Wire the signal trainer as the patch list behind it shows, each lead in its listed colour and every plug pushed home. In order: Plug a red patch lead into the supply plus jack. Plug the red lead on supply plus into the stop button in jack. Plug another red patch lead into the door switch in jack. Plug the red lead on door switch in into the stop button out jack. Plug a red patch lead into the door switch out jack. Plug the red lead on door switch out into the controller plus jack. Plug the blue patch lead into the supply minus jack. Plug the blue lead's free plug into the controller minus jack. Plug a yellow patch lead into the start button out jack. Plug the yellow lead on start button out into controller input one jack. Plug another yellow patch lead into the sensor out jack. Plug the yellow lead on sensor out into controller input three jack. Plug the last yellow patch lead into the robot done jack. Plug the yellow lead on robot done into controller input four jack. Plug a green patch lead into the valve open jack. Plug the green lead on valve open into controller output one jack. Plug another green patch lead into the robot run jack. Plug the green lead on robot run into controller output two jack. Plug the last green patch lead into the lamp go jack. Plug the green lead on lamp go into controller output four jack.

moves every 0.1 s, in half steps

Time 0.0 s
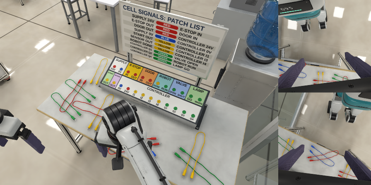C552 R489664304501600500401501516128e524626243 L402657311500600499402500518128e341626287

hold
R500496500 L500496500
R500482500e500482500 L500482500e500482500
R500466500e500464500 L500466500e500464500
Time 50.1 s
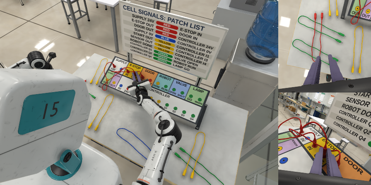C552 R496720460479520596592472526011e531671331 L396707412508598517599494488024e329660363

R515548513
R513546509
R510528502
R506512495
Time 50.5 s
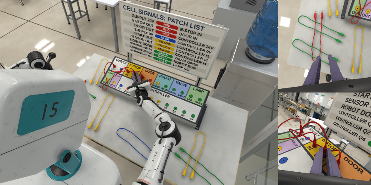C552 R496721459479520596592472526011e531673331 L396707413508598517599494488024e329660363

R505508497
R504506500
hold
hold
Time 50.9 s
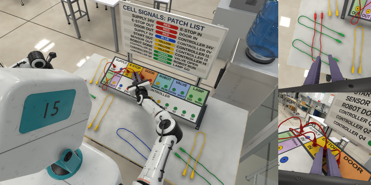C552 R497721459480522595592472526011e531670331 L396707413508598517599494488024e329660363

R503496496
R499484494
R495468489
R493450486e504444498
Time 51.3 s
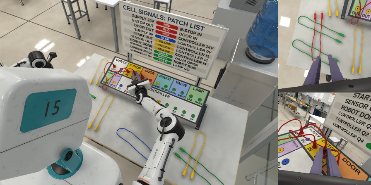C552 R496716457480523595592472526011e532665331 L396707413508598517599494488024e329660363

R489440483
R486434480
R487432478e493418490
R487436478e475410490
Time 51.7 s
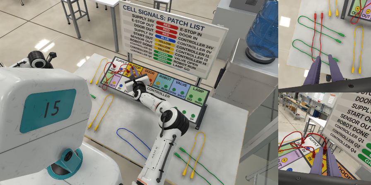C552 R493702453480523595592472526011e532649329 L397707413508598517599494488024e329660363

R493462486e477440494
hold
hold
hold
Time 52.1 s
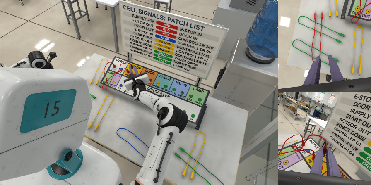C552 R493699451480523595592472526011e529641328 L397707413508598517599494488024e329660363

hold
R502518504
R506538508
R509554513e511560513
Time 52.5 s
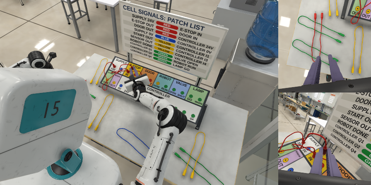C552 R494704453480523595592472526011e530645329 L396707413508598517599494488024e329660363

R513560518e511572513
R511556517e506566508
R508544516e504558504
R504524509e503532501
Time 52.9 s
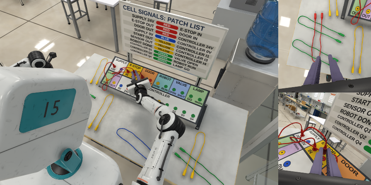C552 R496715457480523595592472526011e531659331 L396707413508598517599494488024e329659363

Re502510499
hold
hold
hold
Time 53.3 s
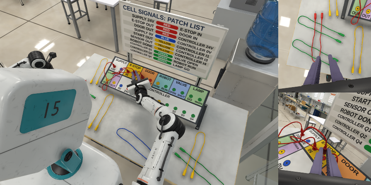C552 R496715456480523595592472526011e532660331 L396707413508598517599494488024e329660363

hold
R504496512
R507494519
R505502515
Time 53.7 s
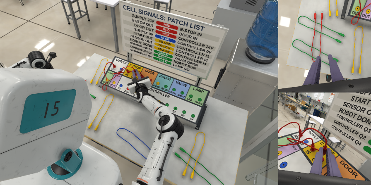C552 R497715459480523595592472526011e531661331 L396707413508598517599494488024e329660363

R504510507
R501512502
R496510497
R494508492
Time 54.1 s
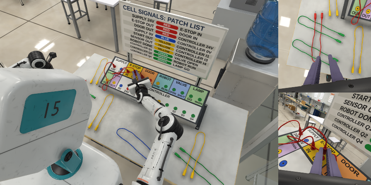C552 R497717459480523595592472526011e531664331 L396707413508598517599494488024e329660363

R490510485
R486514471
R481518462e516496492
R487512473e514502493
